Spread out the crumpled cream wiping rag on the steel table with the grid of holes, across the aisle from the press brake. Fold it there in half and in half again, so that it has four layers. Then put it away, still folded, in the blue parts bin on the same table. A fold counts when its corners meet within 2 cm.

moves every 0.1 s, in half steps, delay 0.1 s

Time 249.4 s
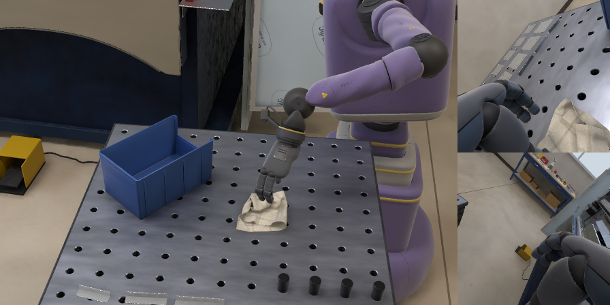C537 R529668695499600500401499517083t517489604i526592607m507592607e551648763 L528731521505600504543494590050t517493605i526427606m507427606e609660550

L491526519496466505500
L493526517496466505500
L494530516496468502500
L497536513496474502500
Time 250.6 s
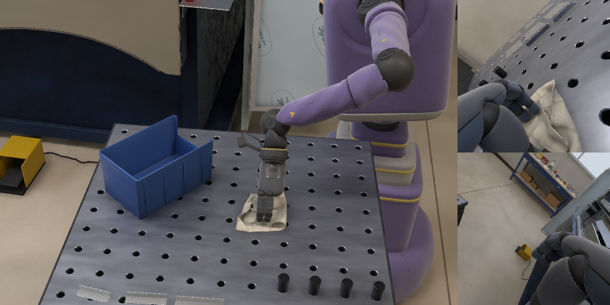C537 R530668695499600500402499517083t517489604i526592607m507592607e551648763 L525751527500600500506500600050t516493605i526428606m507428606e594669549

L503504503t500510500i500488500m500488500
L502500504t501519499i500476500m500477500
Lt501521497i500473499m500474499
Lt501518494i500479497m500479497
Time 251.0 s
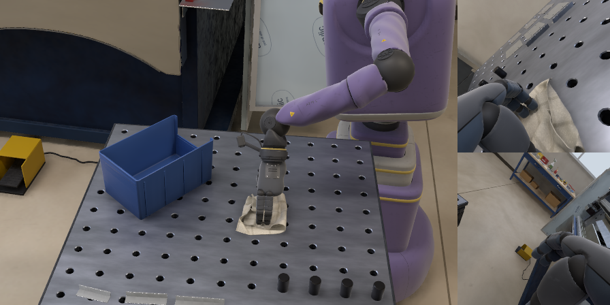C537 R529668695499600500402499517083t517489604i526592607m507592607e551648763 L525751527500600500506500600078t517506605i526413607m507413607e593669549

L504500501t500506498i500488497
Lt500498500i500495498
L504498501500500500500t499495502i500501500m500501500
Li500503501m500504501
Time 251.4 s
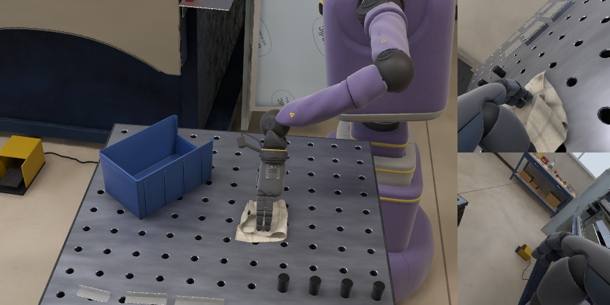C537 R529668695499600500401499517083t517489604i526592607m507592607e551648763 L525752527500600500506500600083t517514603i526397604m507397604e594669549

L502496501t500498501i500505502m500506502
Li500506502m500507502
Li500507502m500508502
Li500507501m500507501
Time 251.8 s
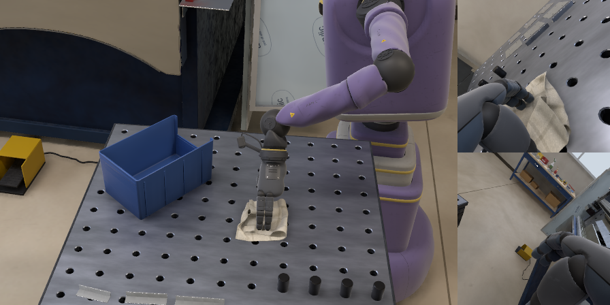C537 R529668695499600500401499517083t517489604i526592607m507592607e551648763 L525751527500600500506500600083t517512604i526402605m507402605e594669549

Li500506501m500507501
Li500505501m500506501
Li500504501
Li500503501
hold
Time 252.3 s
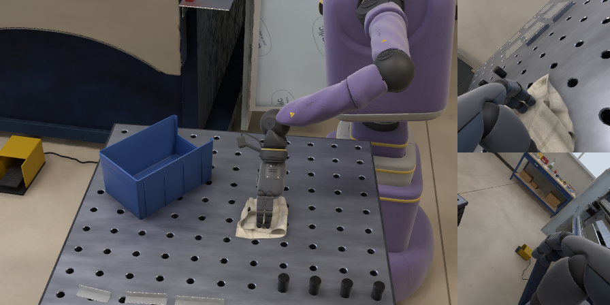C537 R529668695499600500402499517083t517489604i526592607m507592607e551648763 L525751526500600499506501600083t517511604i526409607m507409607e594669549

Lm500502501
Li500501501
hold
Lm500501501
hold
L503488503
L503460503i500501500m500501500
L511438502503504500500i500499500m500499500
L533434505507510501500i500498499m500498499
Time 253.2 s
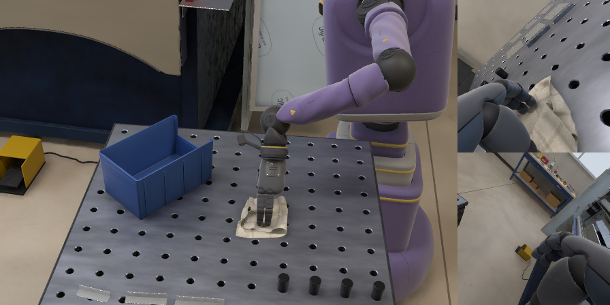C537 R529668695499600500401499517083t517489604i526592607m507592607e551648763 L525748527500600500506500600083t517511604i526410607m507410607e595668549

L557438505511516499500e574464504
L580442506517522496500e594458511
L595448507521528497500e603452522
L598448507521530497500e603452532
